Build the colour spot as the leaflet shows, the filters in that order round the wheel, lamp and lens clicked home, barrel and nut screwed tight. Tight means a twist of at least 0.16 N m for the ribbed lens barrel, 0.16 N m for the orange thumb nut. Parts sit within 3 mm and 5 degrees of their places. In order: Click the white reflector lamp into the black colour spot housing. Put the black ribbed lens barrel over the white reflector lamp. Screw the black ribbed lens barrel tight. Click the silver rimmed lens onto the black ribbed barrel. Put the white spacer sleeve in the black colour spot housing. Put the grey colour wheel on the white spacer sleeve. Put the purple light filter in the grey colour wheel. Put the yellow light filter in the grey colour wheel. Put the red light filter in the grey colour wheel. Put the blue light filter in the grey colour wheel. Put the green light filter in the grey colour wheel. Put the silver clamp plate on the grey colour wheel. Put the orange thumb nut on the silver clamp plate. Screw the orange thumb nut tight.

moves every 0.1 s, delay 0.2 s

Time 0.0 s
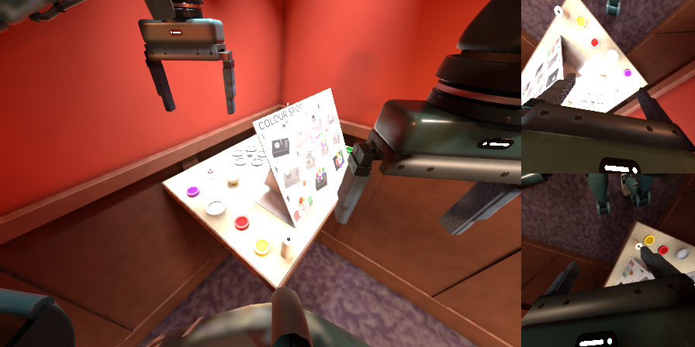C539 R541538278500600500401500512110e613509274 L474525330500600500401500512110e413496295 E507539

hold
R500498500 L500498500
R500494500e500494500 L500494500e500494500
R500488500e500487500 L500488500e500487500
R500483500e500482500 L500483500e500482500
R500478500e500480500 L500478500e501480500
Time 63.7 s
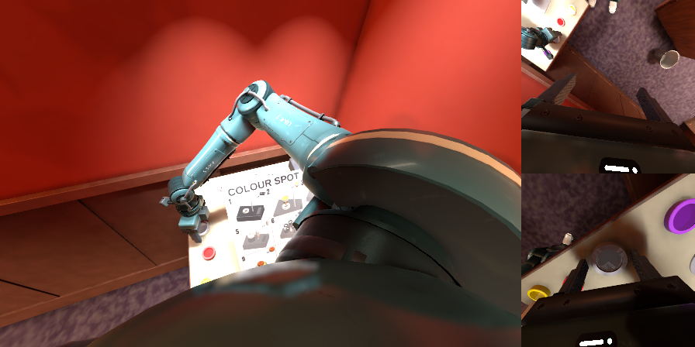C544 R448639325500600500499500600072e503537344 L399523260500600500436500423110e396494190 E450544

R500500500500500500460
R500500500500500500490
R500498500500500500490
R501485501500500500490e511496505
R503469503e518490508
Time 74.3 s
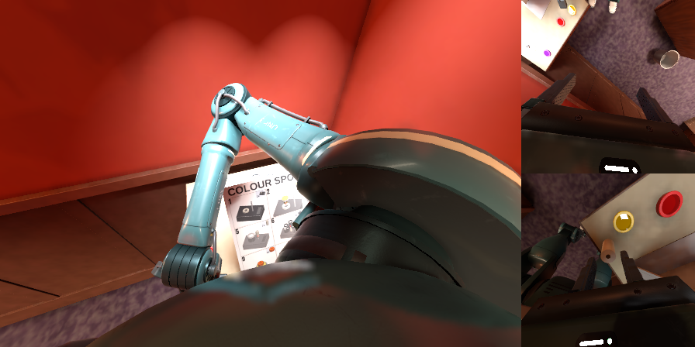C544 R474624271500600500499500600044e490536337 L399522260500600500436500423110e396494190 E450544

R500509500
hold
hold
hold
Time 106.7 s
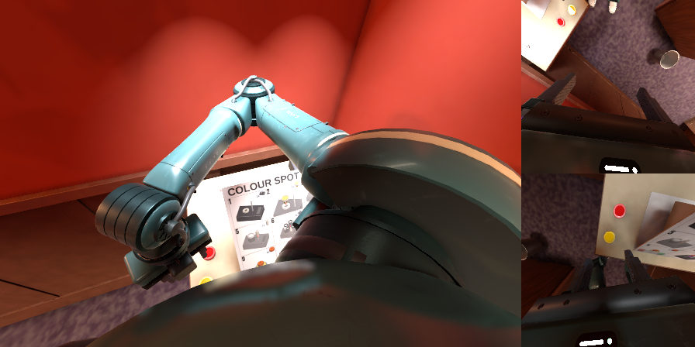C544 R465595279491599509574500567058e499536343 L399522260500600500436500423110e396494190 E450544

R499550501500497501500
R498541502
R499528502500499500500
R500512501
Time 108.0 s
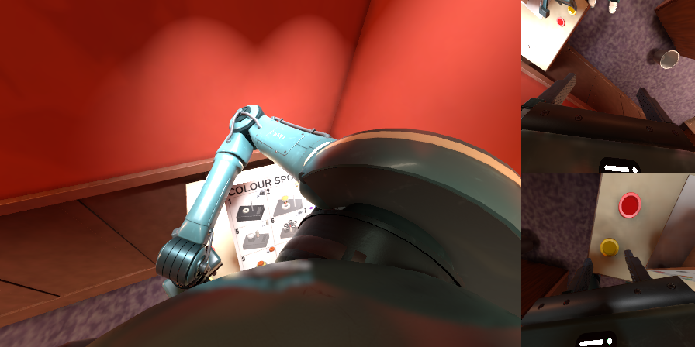C544 R464626280490599510570500571058e496546340 L399522260500600500436500423110e396494190 E450544

Re481465486
Re484472486
hold
hold
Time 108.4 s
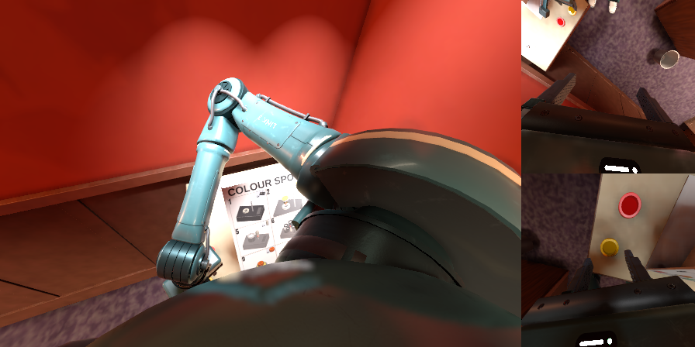C544 R464626280490599510570500571058e487531335 L399522260500600500436500423110e396494190 E450544

hold
R501511500500499500500
R500522501e501523503
R500524502e506531505
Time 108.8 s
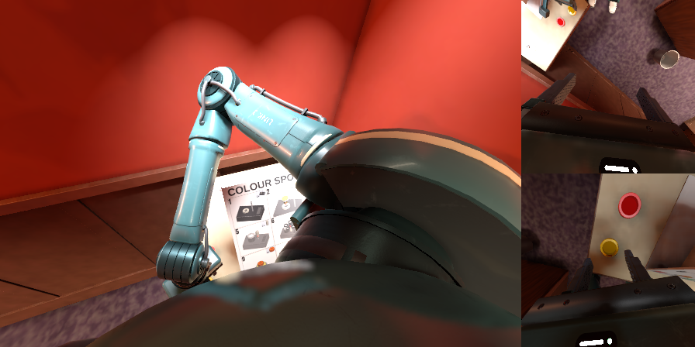C544 R464625280490599510571500571058e486528333 L399522260500600500436500423110e396494190 E450544

R499521502e509531506
R499518502e508526504
R499515502e505517502
R499509501e503510501
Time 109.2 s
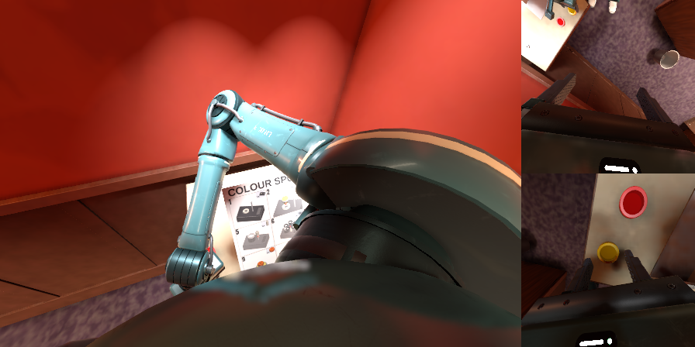C544 R463635281490599510570500571058e487540335 L399523260500600500436500423110e396494190 E450544

Re501504500
R500500500
hold
hold
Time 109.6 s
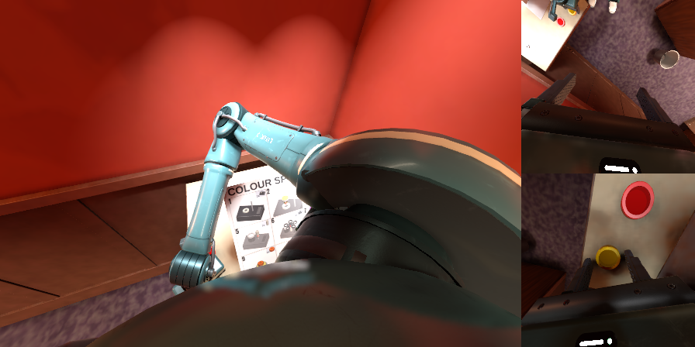C544 R463639281490599510570500572058e489545335 L399522260500600500436500423110e396494190 E450544

R500499501
R499499501500500500460
R499500501500500500460
R500500500500500500460
R500500500500500500460
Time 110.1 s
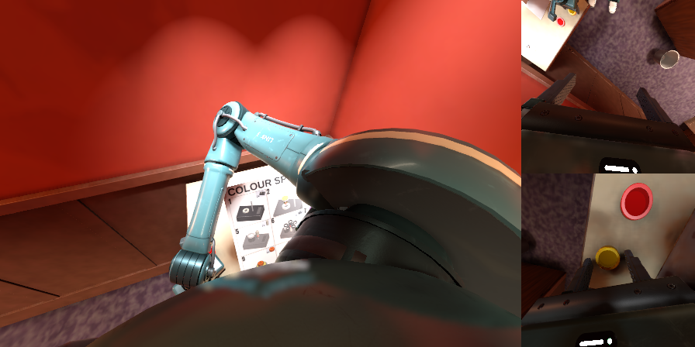C544 R463639282490599510570500572058e489545336 L399522260500600500436500423110e396494190 E450544

R500500500500500500490
R500500500500500500490
R500497500500501500490
R501484499
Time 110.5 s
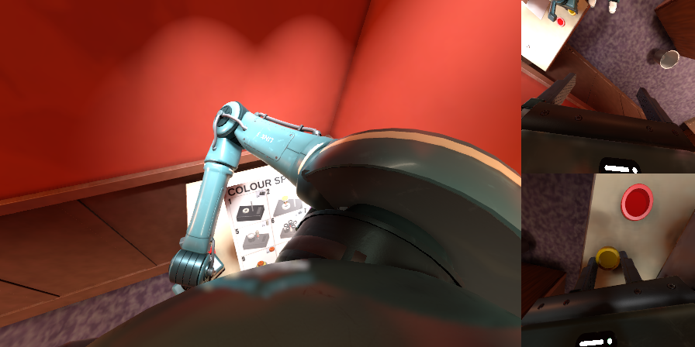C544 R463639282490599510570500571041e489545336 L399522260500600500436500423110e396494190 E450544

R503468498500502500500e502478504
R503455497500505500500e503469505
R502449498500507500500e506465505
R501446500500508499500e508464503
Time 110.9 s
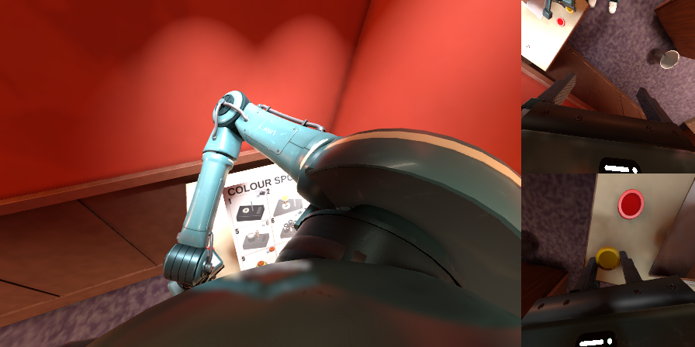C544 R464629281490599510572500569041e490539337 L399522260500600500436500423110e396494190 E450544

R501446501500509499500e511464503
R501446501500510499500e513465502
R500445501500511500500e514465500
R500445502500511500500
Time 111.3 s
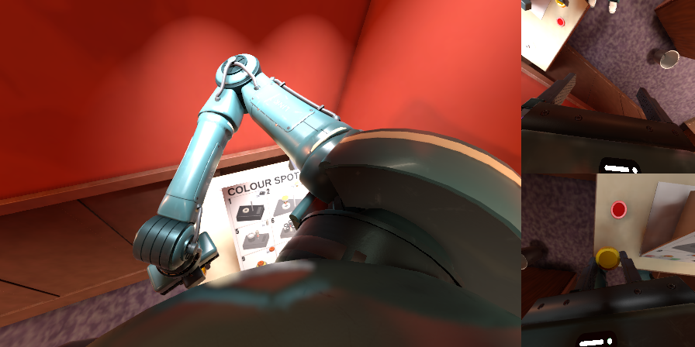C544 R465605281491599511580500560041e494524339 L399522260500600500436500423110e396494190 E450544

R501446503500512499500
R504447508500513499500
R508449515500513500500
R515455523500513500500
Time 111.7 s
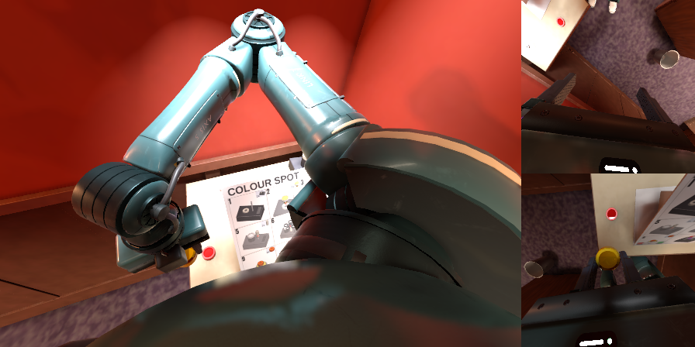C544 R465581281493599512589500545041e501509339 L399522260500600500436500423110e396494190 E450544

R522462531500514499500
R527473538501514499500
R529483543501514499500e560507511
R531492545500515499500e561515508
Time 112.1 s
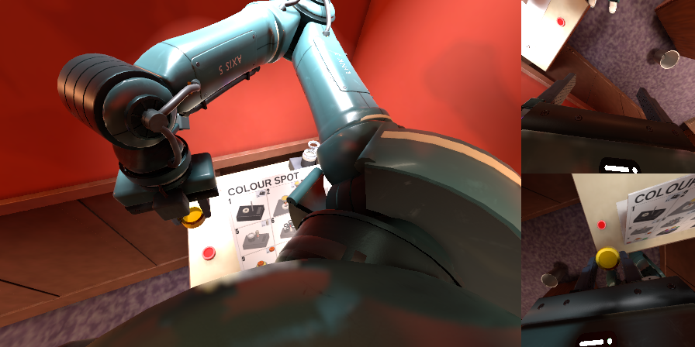C544 R473562292496599513597501526041e519502343 L399522260500600500436500423110e396494190 E450544

R533499545500516499500
R533504546501516499500
R533507546501515499500
R533509546501515499500
